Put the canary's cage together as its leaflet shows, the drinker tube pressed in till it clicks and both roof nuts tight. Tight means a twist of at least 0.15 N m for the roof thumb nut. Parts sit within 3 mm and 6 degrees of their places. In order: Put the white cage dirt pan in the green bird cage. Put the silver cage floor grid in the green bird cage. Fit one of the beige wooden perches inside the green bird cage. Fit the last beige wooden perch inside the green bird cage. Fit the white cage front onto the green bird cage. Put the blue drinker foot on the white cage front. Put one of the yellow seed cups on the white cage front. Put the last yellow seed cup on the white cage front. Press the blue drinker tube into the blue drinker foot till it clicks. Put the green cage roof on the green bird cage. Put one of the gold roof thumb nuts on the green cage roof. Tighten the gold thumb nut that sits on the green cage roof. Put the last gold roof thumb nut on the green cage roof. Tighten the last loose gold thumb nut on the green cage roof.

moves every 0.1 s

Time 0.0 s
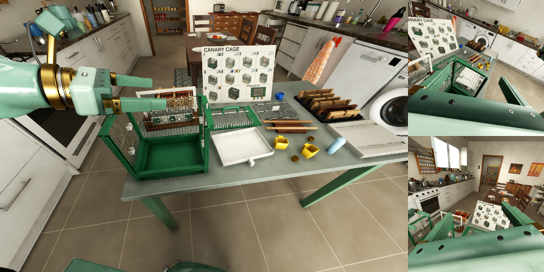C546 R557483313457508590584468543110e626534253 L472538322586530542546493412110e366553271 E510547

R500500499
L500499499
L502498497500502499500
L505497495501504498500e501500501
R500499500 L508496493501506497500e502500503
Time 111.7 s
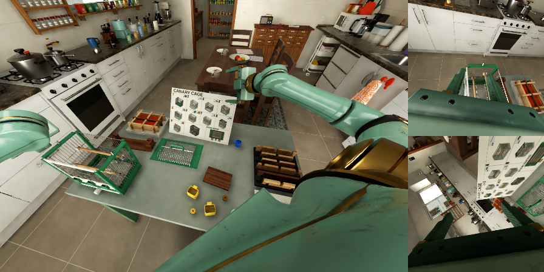C547 R522573394450546573503586449110e607561312 L362583324428557538547500588049e375548236 E467547

R544576483459517501500e509496490
R543567479462518502500
R539557475465517502500
R534547473469516502500
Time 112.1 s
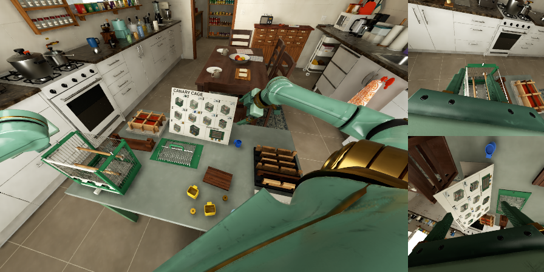C547 R541604384464581546482542411110e611560307 L362582324427557538547500588049e375548236 E467547

R529538473473514501500
R525530474476512501500
R521523477480511501500e504493497
R517517481484509501500e503493498
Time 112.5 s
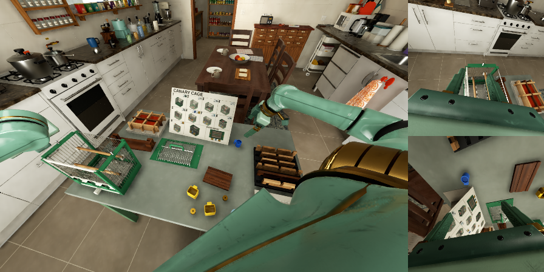C547 R551616374468592523466512407110e613559304 L362582324427557538547500588049e375548236 E467547

R513513484487507500500
R510509488490505500500
R506505492494503500500
hold
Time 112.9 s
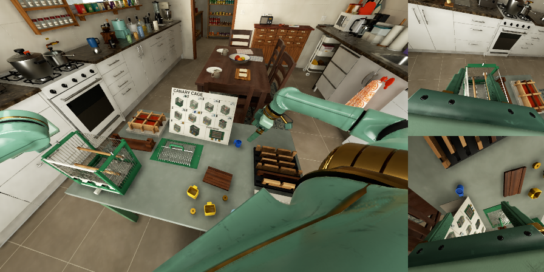C547 R554619369469594514460500408110e613558303 L362583324427557538547500588049e375548236 E467547

R501500499499501500500
hold
hold
R500501501500500501493
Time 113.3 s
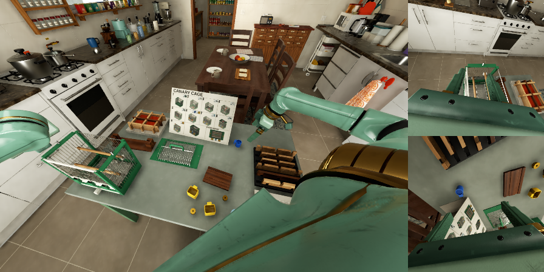C547 R555619369469594513459500409110e613558303 L362583324427557538547500588049e375548236 E467547

R499509505498500503500
R498518509495500506486
R500525515494500507500
R502529518495500506500
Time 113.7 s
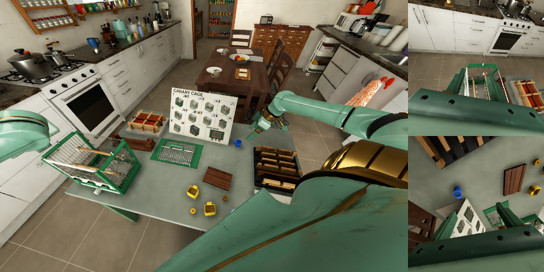C547 R555628374462592507460490409089e611557308 L362583324427557538547500588049e375548236 E467547

R502533521497500505486
R501539523499499502500
R501542525502499498491
R501538523506500494500
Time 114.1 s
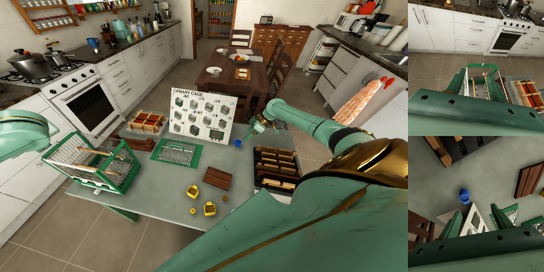C547 R556643384460592506461489409066e600573313 L362583324427557538547500588049e375548236 E467547

R502530519507501492496
R503521514507501493500
R502513509505500495500
R501507504503500497500
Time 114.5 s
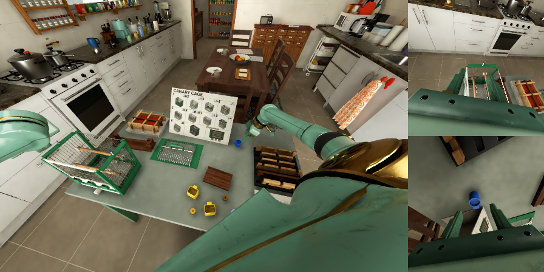C547 R557651389468594513460499408062e593579315 L362583324427557538547500588049e375548236 E467547

hold
hold
hold
hold
R497510502500501501495
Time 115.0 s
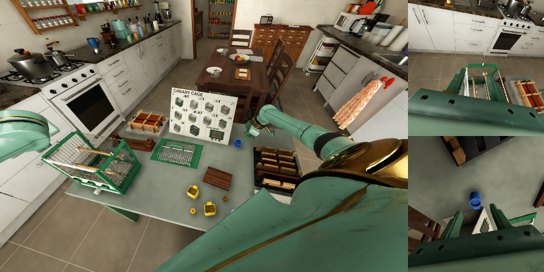C547 R556652389469594514460500408062e593580315 L362583324427557538547500588049e375548236 E467547

R494522504501502501490
R491530505501502501500
R490531505501502501500
R491528504
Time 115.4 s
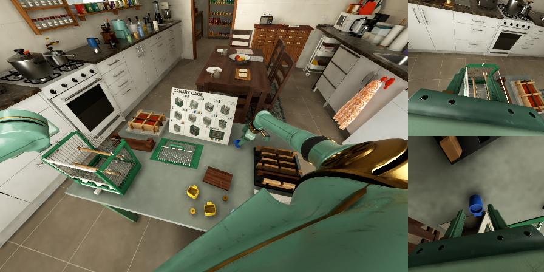C547 R553663391467593516458500409052e585586316 L362583324427557538547500588049e375548236 E467547

R492523503
R494518503500501500500
R495513502
R498507501
